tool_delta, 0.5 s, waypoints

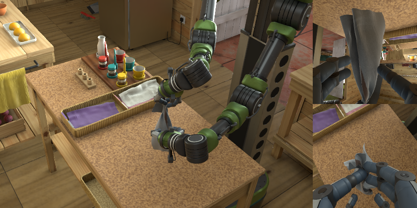R 68 851 1103, -8 88 47, 99 1 16, 0, tips 0 -6 142, 12 7 144, -12 7 144. L 71 936 1034, -7 48 87, -100 -8 -4, 42, tips 0 29 146, 12 -30 147, -12 -30 147. Base. Camera 1183, 2 61 79, 100 -3 0

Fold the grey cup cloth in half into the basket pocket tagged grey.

R482504553t500511495i500489495m500489495 L505498528495499500492t500497499i500504499m500503499 B500500500
